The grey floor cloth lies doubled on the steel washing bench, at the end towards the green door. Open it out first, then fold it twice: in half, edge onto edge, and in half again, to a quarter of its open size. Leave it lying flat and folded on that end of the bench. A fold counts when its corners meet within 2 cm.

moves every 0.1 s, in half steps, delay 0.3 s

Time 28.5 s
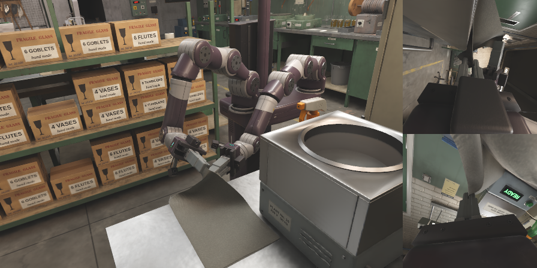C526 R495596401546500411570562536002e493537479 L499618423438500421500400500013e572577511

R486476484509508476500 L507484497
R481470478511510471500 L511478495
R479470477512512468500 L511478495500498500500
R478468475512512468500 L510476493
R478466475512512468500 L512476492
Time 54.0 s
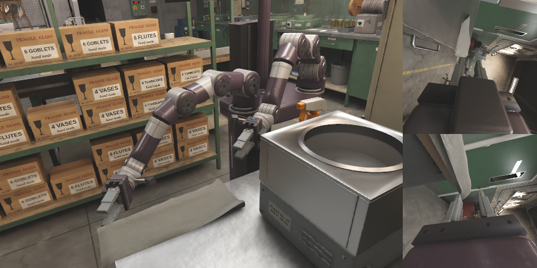C526 R428620387488500401500400500041e477576479 L522603432444518419490402486026e582543516

R502502505500502500500 L522486510
L506494504
R501498502
hold
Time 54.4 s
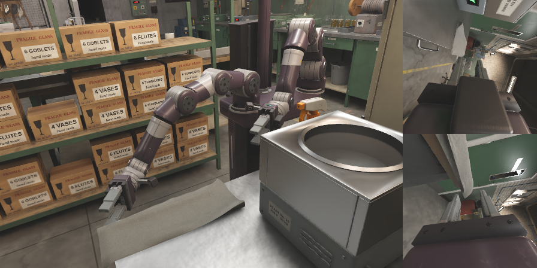C526 R429621388485500401500400500046e478575479 L534595438443517420490401486030e590532521

R503492503
R505478506503498501500
R508460512504494500500
R510440517508492499500
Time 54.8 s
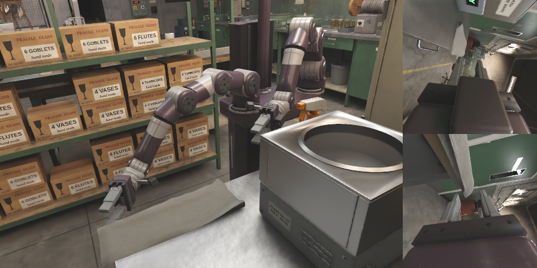C526 R429621388485500401500400500046e478575479 L534595438443517420490401486030e591531521

R520426520510490498500
R545428517514486498500
R570436510520484500500
R587448503520484500500 L503498501
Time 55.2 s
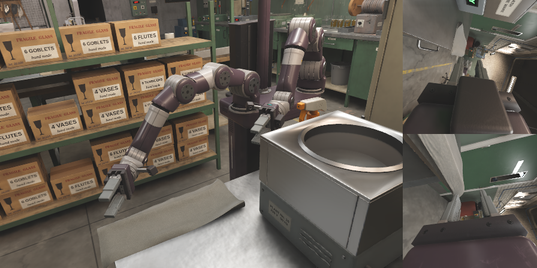C526 R431612391489505401500400495046e478566480 L534595437443517420490401486030e591531521

R595458501520484500500
R599478501518482501500
R602492502513482501500
R605500503512482501500
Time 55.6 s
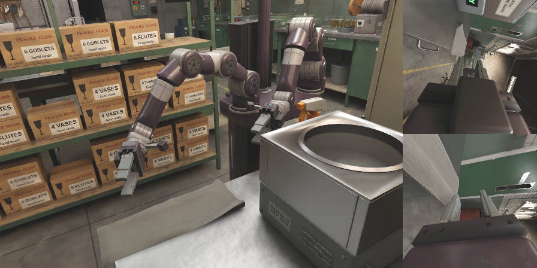C526 R446599393499518402500402482046e484545483 L534595437443517419490401486030e591531521

R606502503514482502500
R606502501514482502500
R606504503512482501500
R605506503512482501500
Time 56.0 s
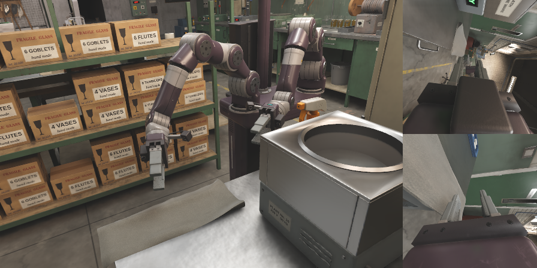C526 R468598393510528405504404472046e494533483 L534595437443517420490401486030e591531521

R605504503512480501500
R604504502514480502500
R600508499512484503500
R587520489507490501500
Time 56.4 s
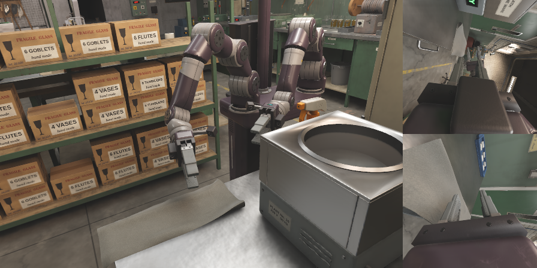C526 R490599393521537410510407464046e504526483 L534595437443517419490401486030e591531521

R571530481
R552530474
R538526472500498500500
R525522473
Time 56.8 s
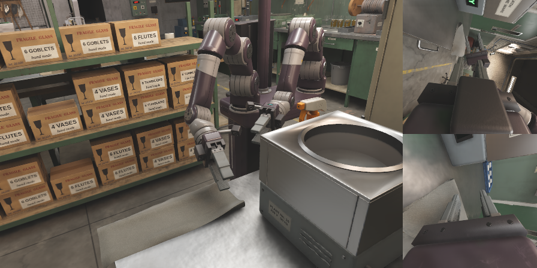C526 R510603391529544415514410459046e513523481 L534595437443517419490401486030e591531521

R516518477
R512514484
R508510490
R505504496
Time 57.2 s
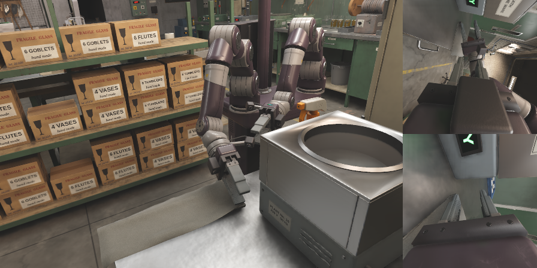C526 R517609385530544415515410459046e516528474 L534595437443517420490402486030e591531521

hold
R501498502
hold
R499494503
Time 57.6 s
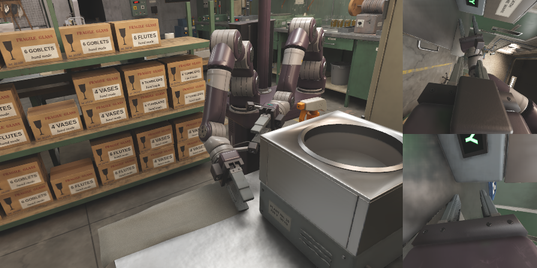C526 R519611382530544415515410459046e517531471 L534595437443517420490401486030e591531521

R495478504
R489462505
R471454509497504499500
R448454510495506498500
R422466511493508499500
R406482511491512500500
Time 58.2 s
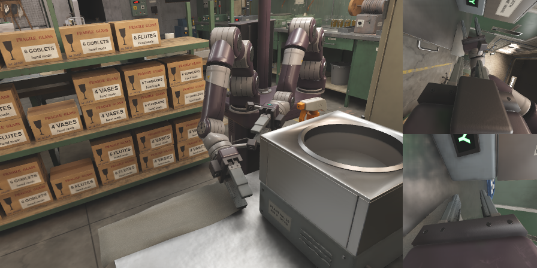C526 R517607383529544415515410459046e517529473 L534595437443517420490401486030e591531521

R403488513490512498500
R403488513488512499500
R403488513488514499500
R403488513490514498500
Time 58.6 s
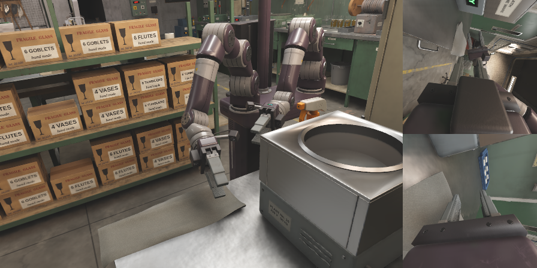C526 R502601385524539411511408462046e510527477 L534595437443517420490401486030e591531521

R403490513490514498500
R401494514488514499500
R401500514484516498500
R401506514482520499500
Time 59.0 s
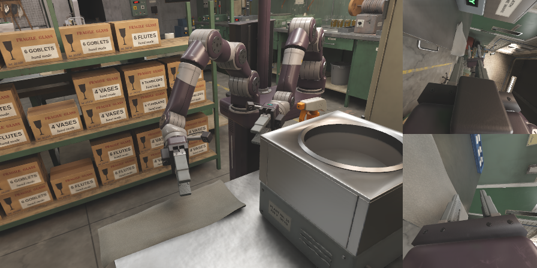C526 R480599387517532407506405469046e500531480 L534595437443517420490401486030e591531521

R403508513481520502500
R404508515481520502500
R404510515480522500500
R409518512482522499500
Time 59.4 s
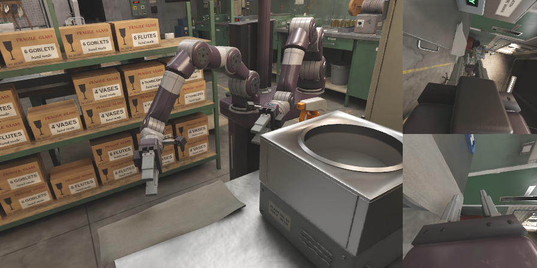C526 R458599389506522403502402478046e490539481 L534595437443517420490402486030e591531521

R430540505485518500500
R455560498486512502500
R475568494490508502500
R489564490494506501500
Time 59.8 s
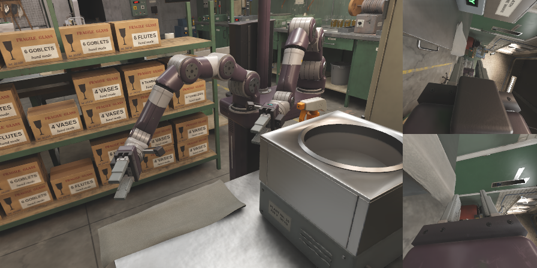C526 R437602392492508401500400492046e482551482 L534595438443517420490401486030e591531521

R499550487
R501536488
R502518495
hold
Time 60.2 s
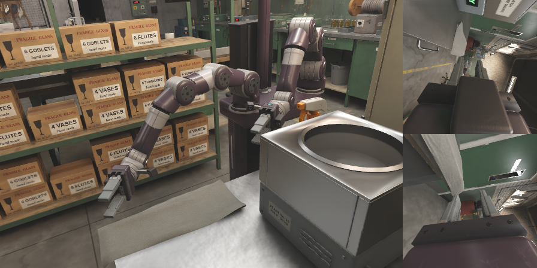C526 R429616390486501401500400499046e478569480 L534595437443517420490402486030e591531521

hold
hold
R499500492500502500505
R496500482
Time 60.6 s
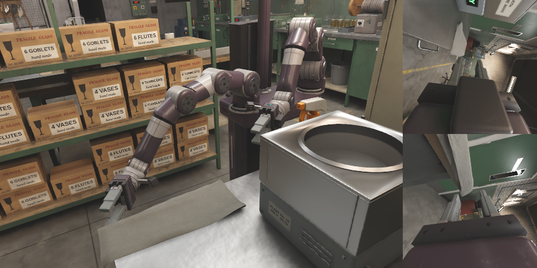C526 R429621389485500401500400500046e478575479 L534595437443517420490401486030e591531521

R496500471
R494500463
R493498459
R493498459
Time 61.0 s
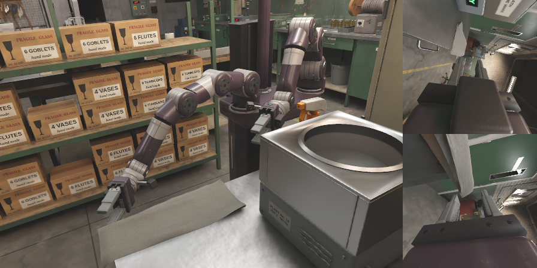C526 R428622386484500401500400500051e478577478 L534595437443517420490401486030e591531521

R495498465
R497496475
R498490490
R499484503498500501500
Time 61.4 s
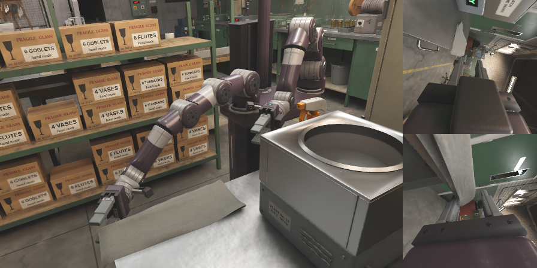C526 R427622376485500401500400500051e480586475 L534595437443517420490402486030e591531521

R499480512
R496482515500500500495
R496482515
R499486512500500500495
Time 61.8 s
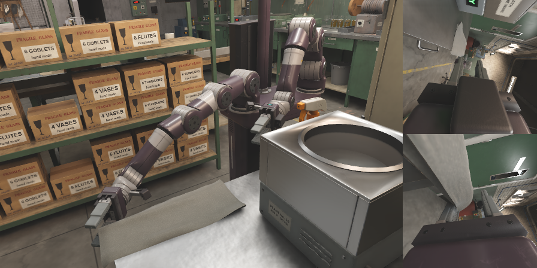C526 R426620374485500401500400500051e481591474 L534595437443517420490401486030e591531521

R502488505
R504492500500500500495
R505500498
R504506498500500500495
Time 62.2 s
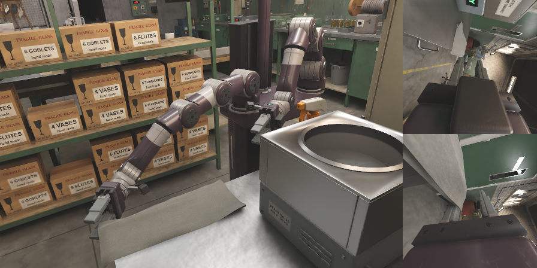C526 R425617376485500401500400500042e480586475 L534595437443517420490401486030e591531521

R503506501
R503498503500500500495
R503496503
R503496503498500501495
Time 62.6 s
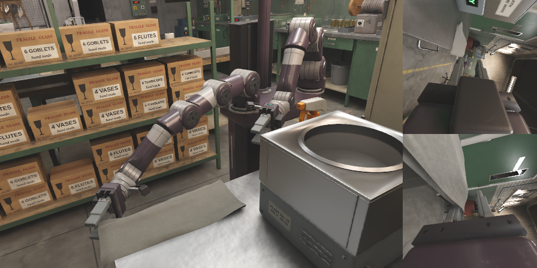C526 R425619375485500401500400500032e480587475 L534595437443517420490401486030e591531521

hold
R502496504500500500495
R502496504
R502496504500500500495
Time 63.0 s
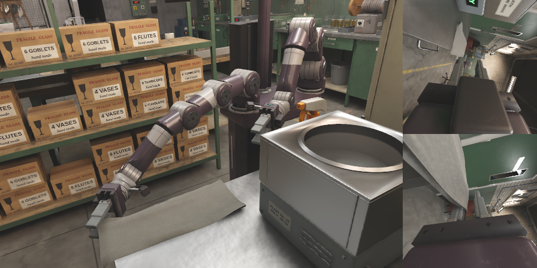C526 R425619375485500401500400500022e480588475 L534595437443517420490401486030e591531521

hold
R503496503500500500496
hold
R503496503500500500497
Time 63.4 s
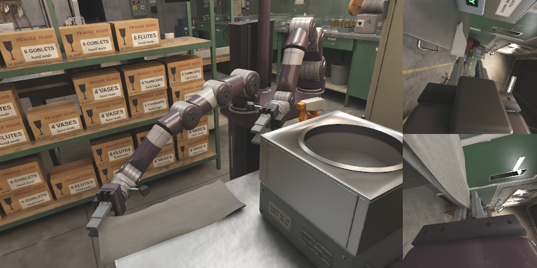C526 R425619375485500401500400500012e480588475 L534595437443517420490401486030e591531521

hold
hold
hold
hold
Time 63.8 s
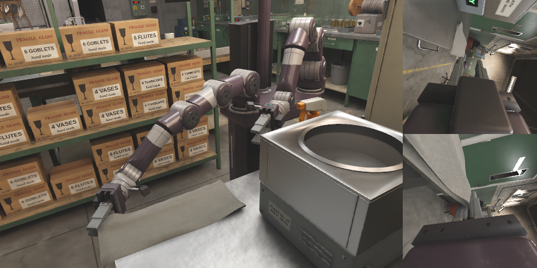C526 R425618375485500401500400500007e480587475 L534595437443517420490401486030e591531521

R502496504
hold
R502496505
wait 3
R510482502497500512500
R519468503494500525500
R524458505494500531500
